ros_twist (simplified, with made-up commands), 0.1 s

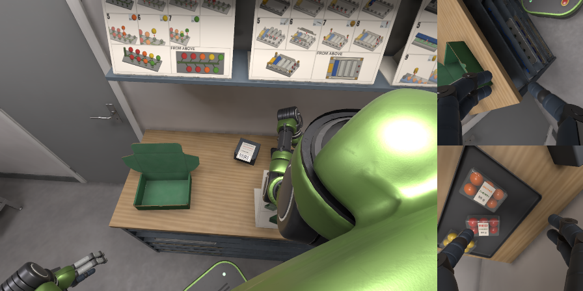R 359 -681 1019, 12 -24 -96, 99 -6 14, 104, tips 0 -61 146, 12 60 147, -12 60 147. L 404 255 1036, 14 -56 -82, -5 82 -57, 50, tips 0 34 145, 12 -33 146, -12 -33 146. Base. Head -36 53. Camera 93 -45 1832, 49 -35 -80, -59 -81 0

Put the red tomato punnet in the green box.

right_twist: {linear: {x: -0.152, y: -0.156, z: -0.156}, angular: {x: 0.05, y: -0.03, z: -0.32}}
right_gripper: {position: 0.104}
right_thumb: {thumb_x: 0.000, thumb_y: 0.000, thumb_z: 0.000}
right_index: {index_x: 0.000, index_y: 0.000, index_z: 0.000}
right_middle: {middle_x: 0.000, middle_y: 0.000, middle_z: 0.000}
left_twist: {linear: {x: 0.000, y: 0.000, z: 0.000}, angular: {x: 0.00, y: 0.00, z: 0.00}}
left_gripper: {position: 0.050}
left_thumb: {thumb_x: 0.000, thumb_y: 0.000, thumb_z: 0.000}
left_index: {index_x: 0.000, index_y: 0.000, index_z: 0.000}
left_middle: {middle_x: 0.000, middle_y: 0.000, middle_z: 0.000}
cmd_vel: {linear: {x: 0.000, y: 0.000}, angular: {z: 0.00}}
head: {pan: 0.00, tilt: 0.00}
